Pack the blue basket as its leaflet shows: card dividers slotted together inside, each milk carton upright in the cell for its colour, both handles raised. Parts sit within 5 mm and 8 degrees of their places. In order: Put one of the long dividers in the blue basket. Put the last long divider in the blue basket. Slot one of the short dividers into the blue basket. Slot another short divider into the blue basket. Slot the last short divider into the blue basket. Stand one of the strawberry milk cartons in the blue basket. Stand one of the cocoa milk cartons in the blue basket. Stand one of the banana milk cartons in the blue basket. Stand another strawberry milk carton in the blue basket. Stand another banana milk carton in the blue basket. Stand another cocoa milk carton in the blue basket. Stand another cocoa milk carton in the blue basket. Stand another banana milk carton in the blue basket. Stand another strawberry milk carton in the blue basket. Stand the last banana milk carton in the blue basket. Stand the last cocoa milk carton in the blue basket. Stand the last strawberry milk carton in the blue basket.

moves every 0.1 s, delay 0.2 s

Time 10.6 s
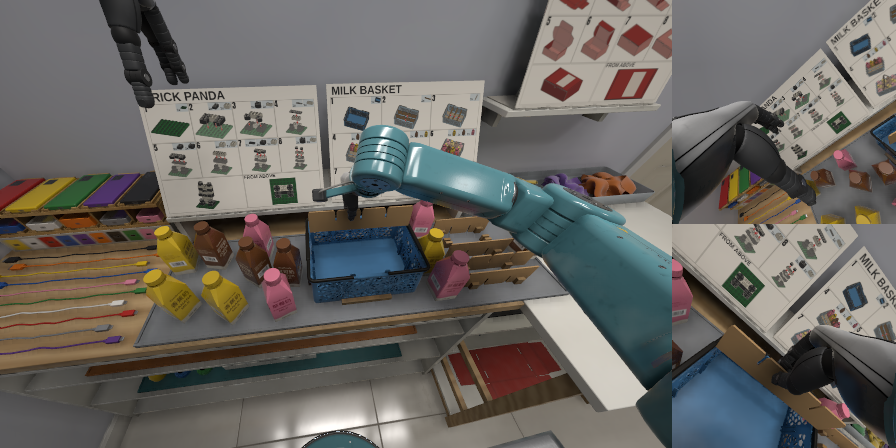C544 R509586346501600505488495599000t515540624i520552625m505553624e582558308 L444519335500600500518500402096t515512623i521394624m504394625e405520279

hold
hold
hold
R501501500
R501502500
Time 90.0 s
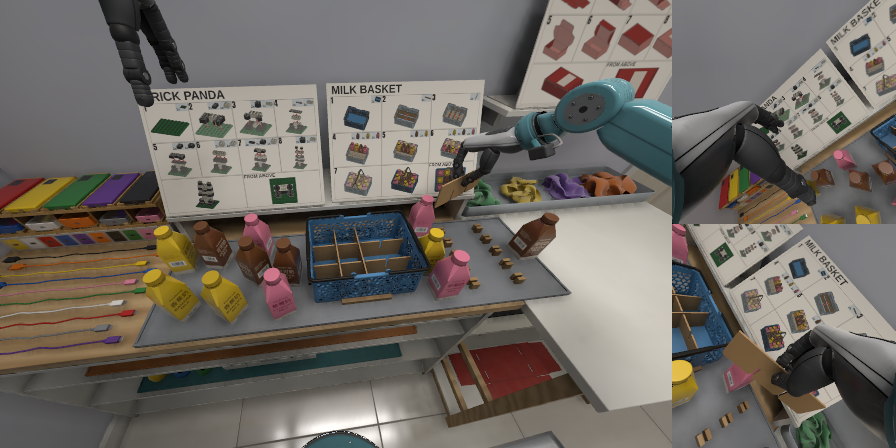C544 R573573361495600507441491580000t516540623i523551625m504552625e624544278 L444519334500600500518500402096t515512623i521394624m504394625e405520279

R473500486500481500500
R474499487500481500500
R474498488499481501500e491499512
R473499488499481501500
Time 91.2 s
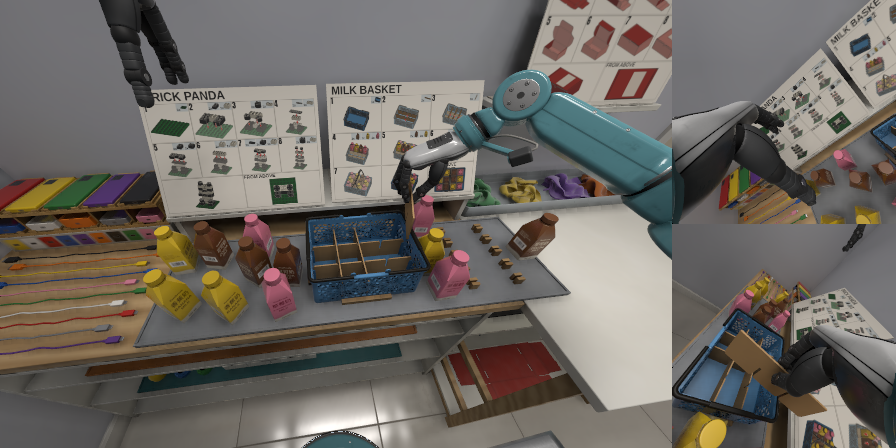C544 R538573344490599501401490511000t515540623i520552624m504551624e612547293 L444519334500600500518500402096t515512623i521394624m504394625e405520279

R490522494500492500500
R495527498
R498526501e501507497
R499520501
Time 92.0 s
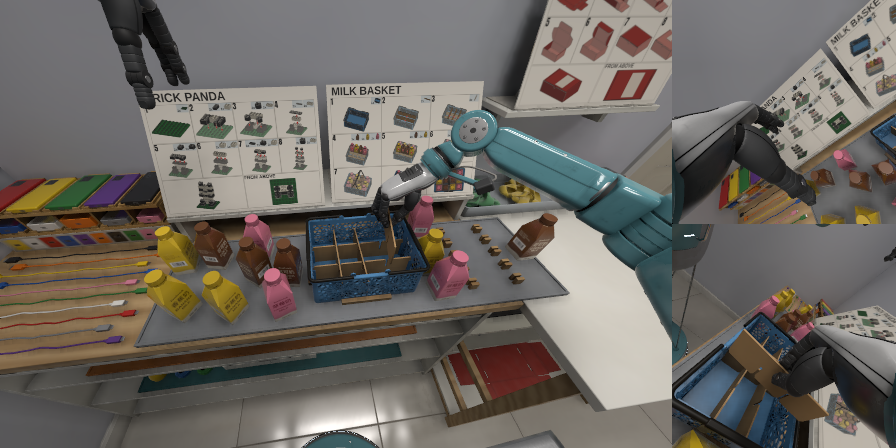C544 R530588341490599498401490491000t515540623i519552625m504551624e607554296 L444520335500600500518500402096t515512623i521394624m504394625e405520279

R500502499
R501505498
R501506498499500501500
R501505499t503525489
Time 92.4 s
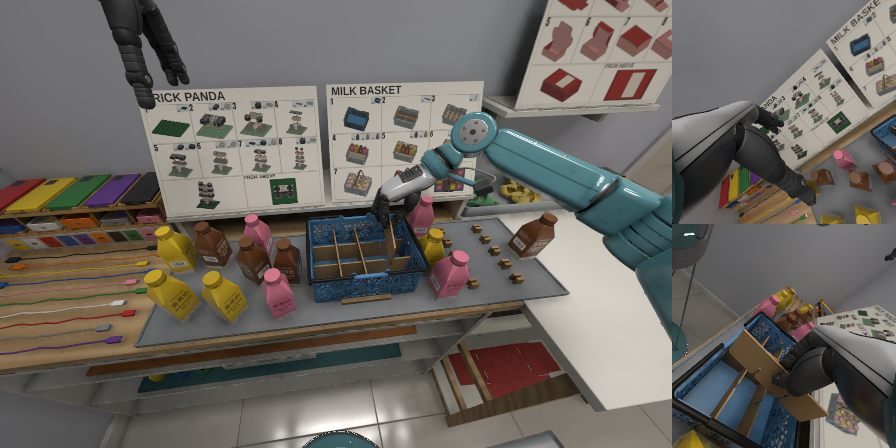C544 R530588340490599498401490491000t515540623i519552625m504551624e607554296 L444520335500600500518500402096t515512623i521394624m504394625e405520279

R501503499
hold
R500501500
hold
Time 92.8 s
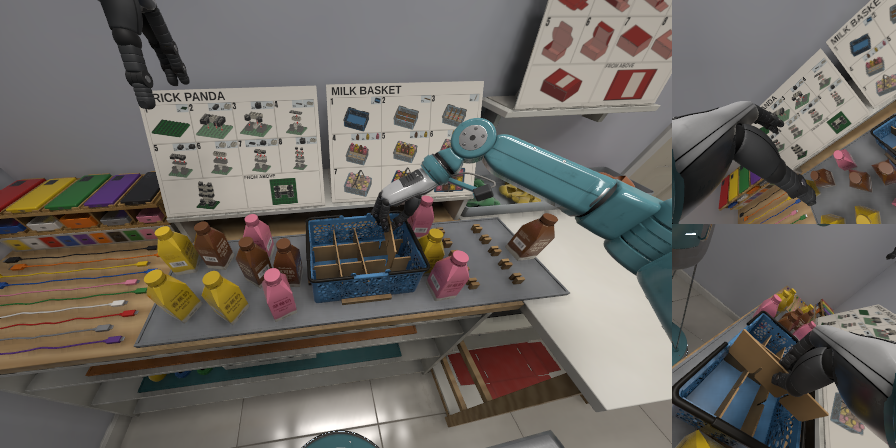C544 R531590340489599497401489491000t515540623i519552625m504551624e608555295 L444520335500600500518500402096t515512623i521394624m504394625e405520279

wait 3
R500501500
R500503500t502525488i501483492m501492496
R500504500
R500504500500500499500
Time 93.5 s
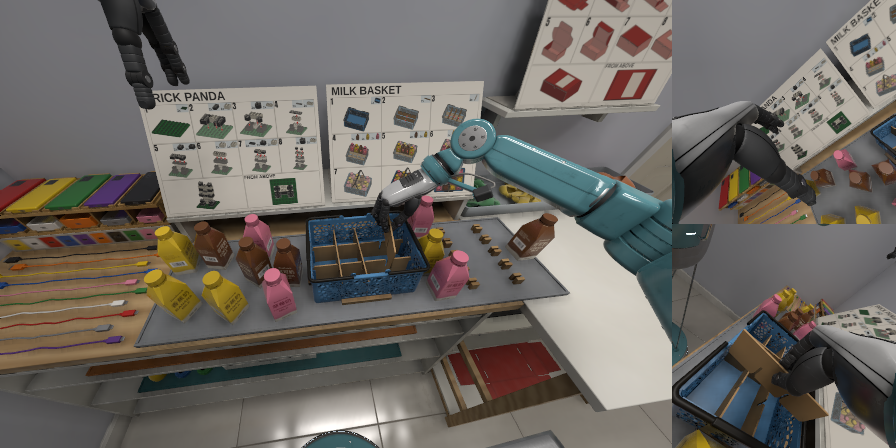C544 R531590340489599497401489491000t515540623i519552625m504551624e608555295 L444520335500600500518500402096t515512623i521394624m504394625e405520279

R500504501
R500505501500499500500
R500505500499498500500
R500505500499497500500
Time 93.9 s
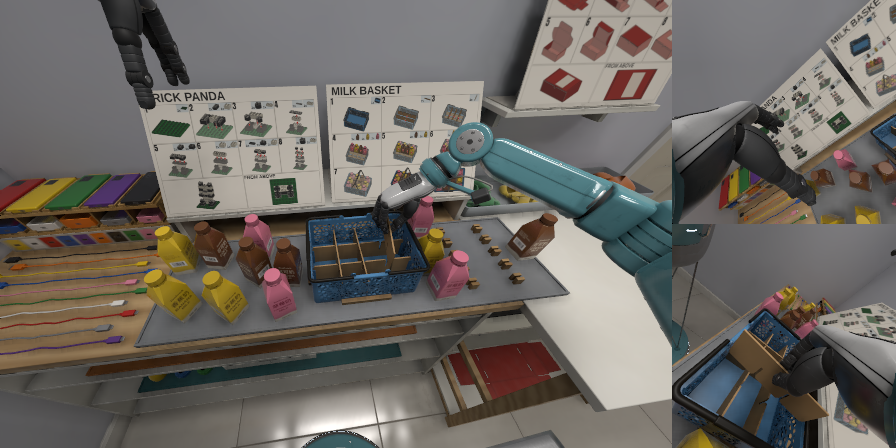C544 R531592340490599497401490491000t514540623i517552625m504551624e607556295 L444520335500600500518500402096t515512623i521394624m504394625e405520279

R500506500500497500500
R500506501500497500500
R500505501500497500500
R501505501500496500500
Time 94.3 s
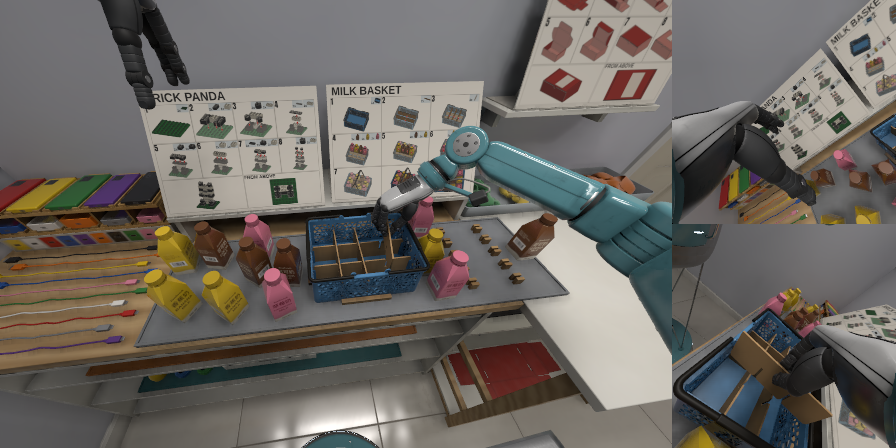C544 R531594340490599496401489488000t514540623i517553625m504551624e606557296 L444520335500600500518500402096t515512623i521394624m504394625e405520280

R501505501500496500500
R501505501500497500500
R501505500500497500500t502524488i502482491m501493497
R501506500500497500500
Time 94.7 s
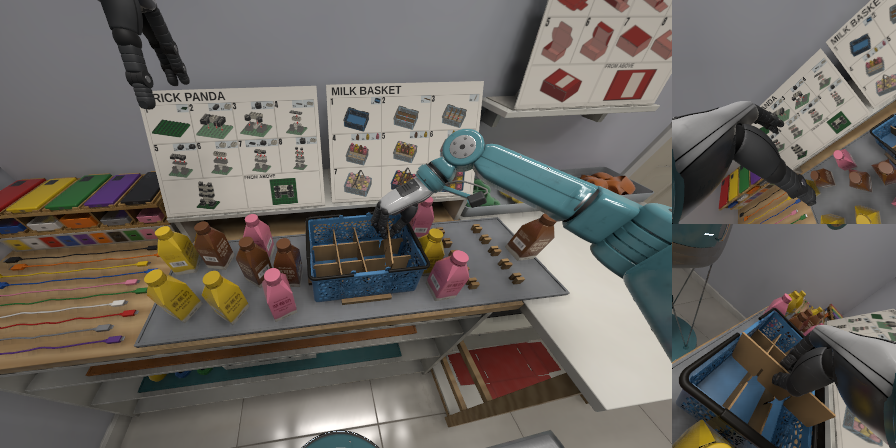C544 R531596340490599496402489482000t514540623i517553625m504551624e605558297 L444520335500600500518500402096t515512623i521394624m504394625e405520280

R500506501500497499500
R500505502500497499500
R500505501499497500500
R500506501499497500500t498523489m500494497
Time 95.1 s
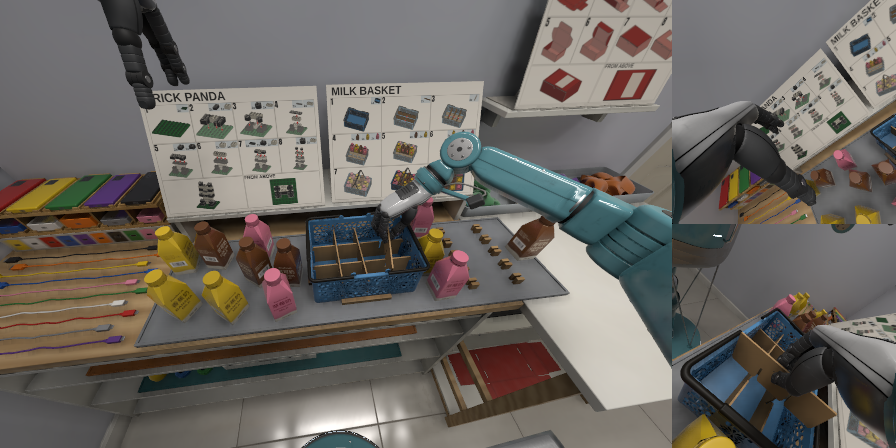C544 R531598340490599496403490478000t517541623i523554625m505550624e605558297 L444520335500600500518500402096t515512623i521394624m504394625e405520280

hold
hold
R500505501499500500500
R501505501498501500500
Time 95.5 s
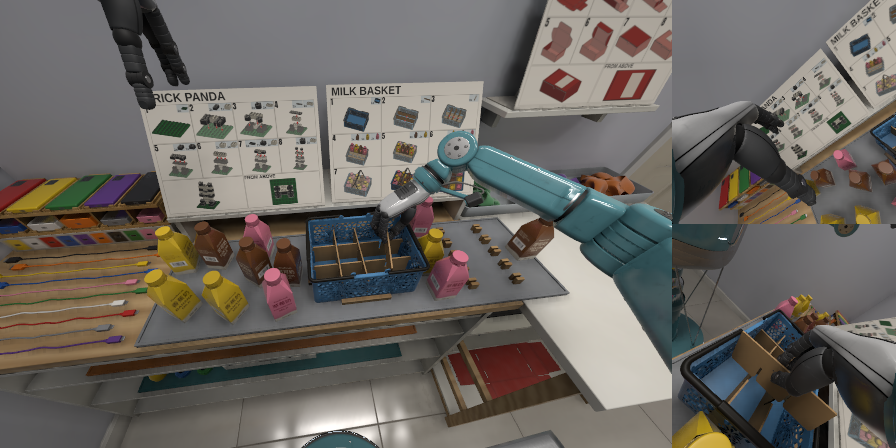C544 R531598340490599496404489475000t517541623i523554625m504550624e603559298 L444520335500600500518500402096t515512623i521394624m504394625e405520280

R501503500498503500500
R501501500497504501500
R500500501497504501500t497523489i496480490
R500498502496505501500
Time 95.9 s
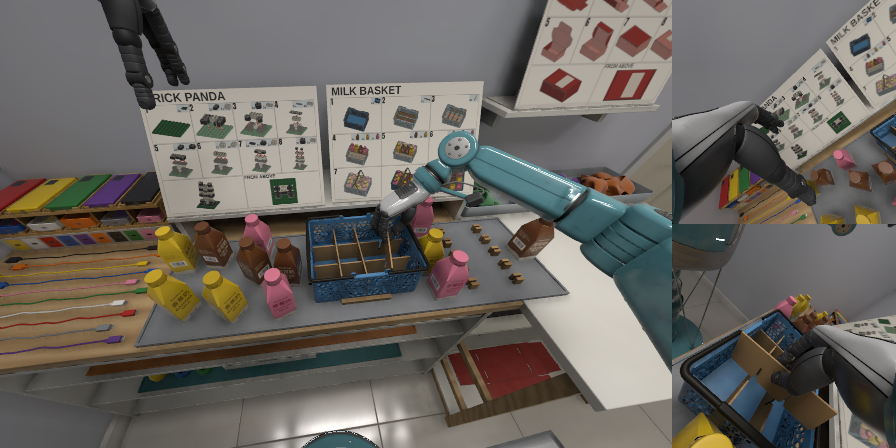C544 R531598340490599494403489478000t517541623i523554625m504550624e604559298 L444520335500600500518500402096t515512623i521394624m504394625e405520280

R500496501496505502500
R500496501496505502500m501490494
R500496500497505502500
R500496501497505501500
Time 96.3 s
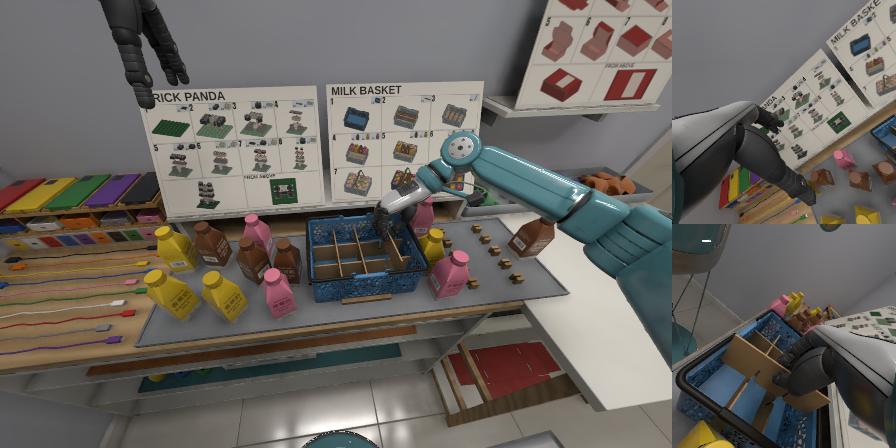C544 R531597340487599490402486485000t514541623i522552625m504554626e604559297 L444520335500600500518500402096t515512623i521394624m504394625e405520279

R500496501497505501500
R500495501497505502500
R501496500497505502500t501522489m501488493
R501497500498504501500
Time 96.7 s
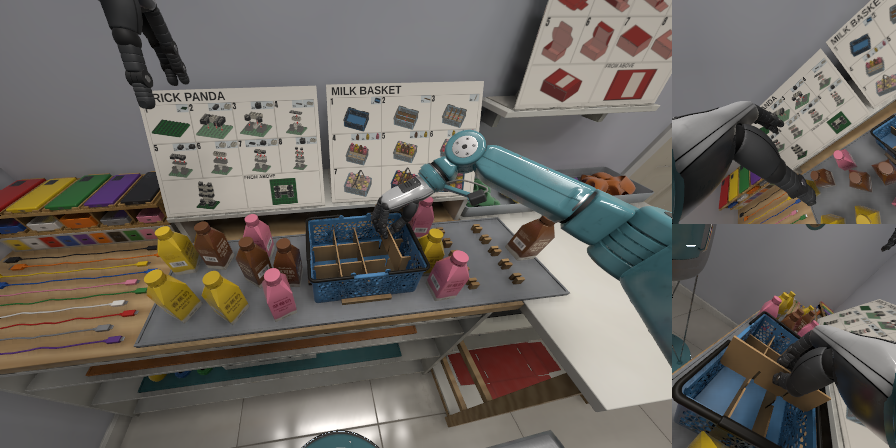C544 R530595340484598487402483493000t514541623i522552625m504554626e605559296 L444520335500600500518500402096t515512623i521394624m504394625e405520279

R500498500499503501500
R500499500499502500500
R500499500t502523490i498484492m499489494
hold
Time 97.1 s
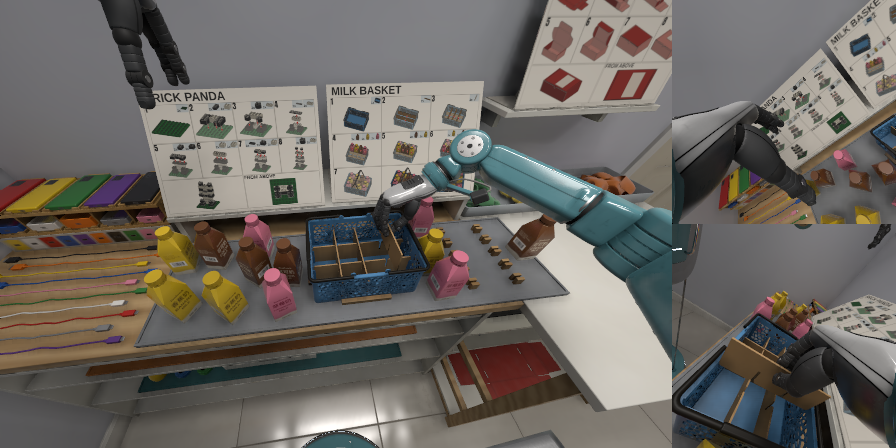C544 R531593340481597485402481499000t514540623i522551624m506553625e607559295 L444520335500600500518500402096t515512623i521394624m504394625e405520279

hold
hold
R500501500
R500502500501500500500
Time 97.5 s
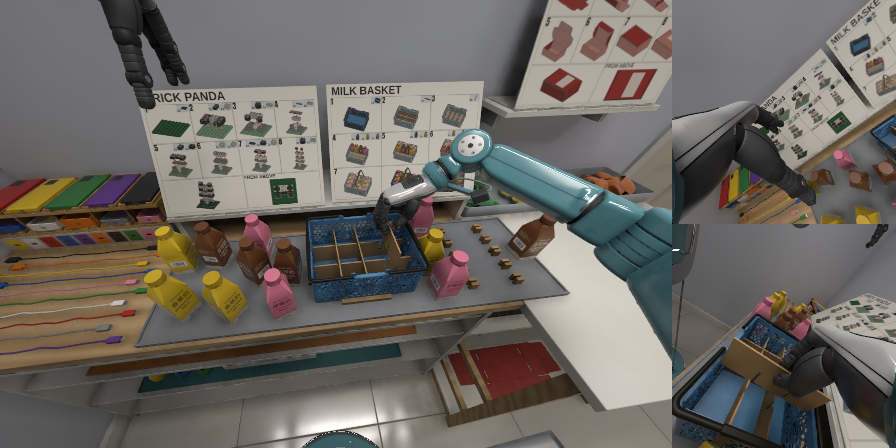C544 R531593340482597485402481500000t513540623i518551624m505553625e607558295 L444520335500600500518500402096t515512623i521394624m504394625e405520279

R500504500502500500500
R501504499502499500500
R501504499502499500500
R501503499502500500500t505524489
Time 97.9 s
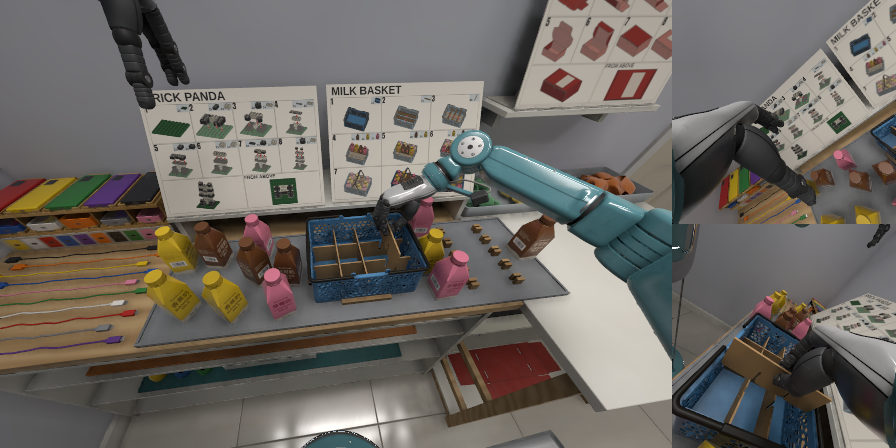C544 R531594340482597486402482500000t513540623i518551624m505553625e607559295 L444520335500600500518500402096t515512623i521394624m504394625e405520279

R501503500502500500500
R501503500
R500502500
hold
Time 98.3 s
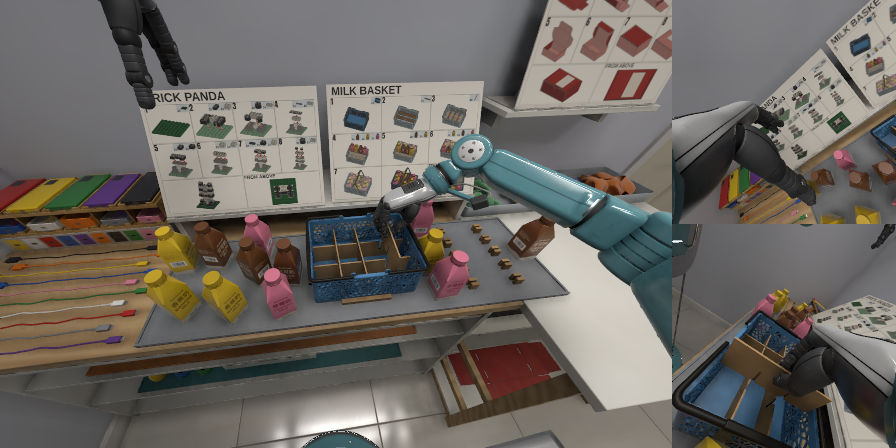C544 R531595340482598489402481499000t513540623i518552624m505553625e608559294 L444520335500600500518500402096t515512623i521394624m504394625e405520279

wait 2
R500502499501500500500m500489493
R500503499e502497499
R500503500
R500503500501500500500
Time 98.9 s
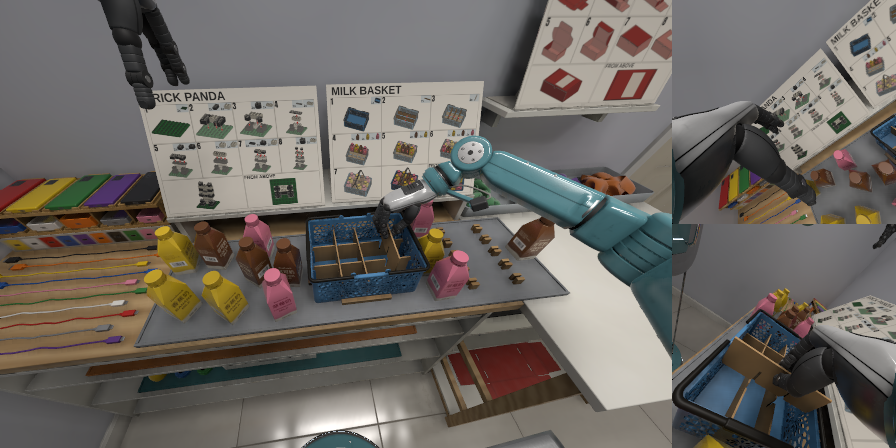C544 R531596340482598489402482498000t513540623i518551624m506553625e608559294 L444520335500600500518500402096t515512623i521394624m504394625e405520279

R499505499
R499505500501500500500
R499505500t505524489m498488493
R500505499501500500500
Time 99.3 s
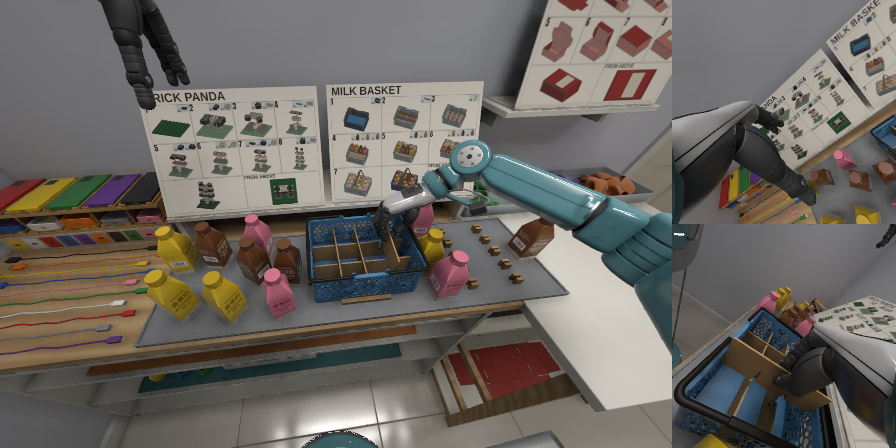C544 R531598340482598490402482498000t513540623i518551624m507553625e608559293 L444520335500600500518500402096t515512623i521394624m504394625e405520279

R500505499
R500504500501500499500t506524489m502491495
R500503500
R500502500
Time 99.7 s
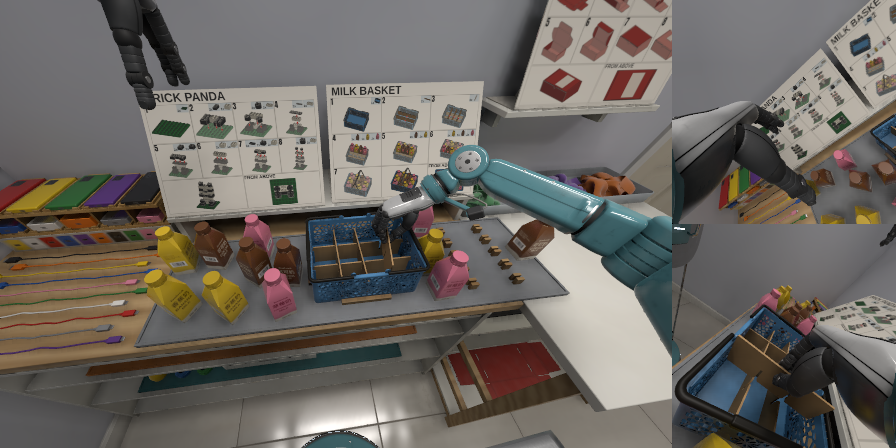C544 R531600339482598492402482498000t513540623i518552624m502551624e609560293 L444520335500600500518500402096t515512623i521394624m504394625e405520279

R501502500
Rm500490494
hold
hold
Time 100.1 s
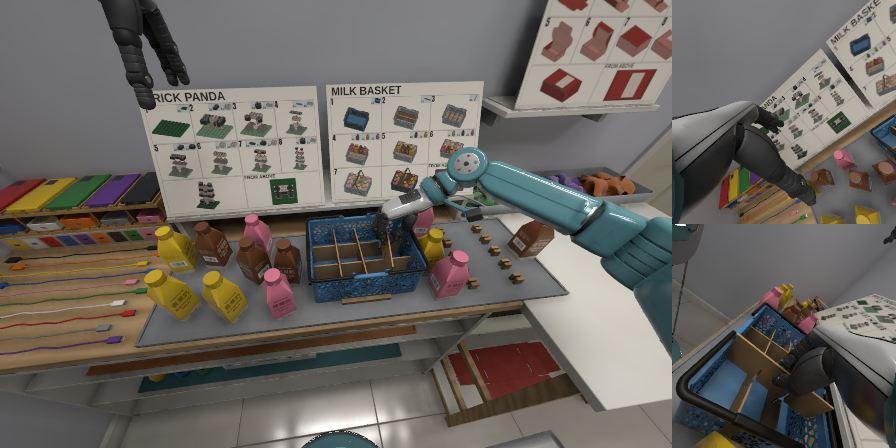C544 R531601339483598492402483498000t514540623i518552624m505552624e609560293 L444520335500600500518500402096t515512623i521394624m504394625e405520279

R500500500500499500500
Rt504524489i501483492m499489494
R499500501500498499500
R499499501499497498500
R499499500499496498500i497487494m497488493
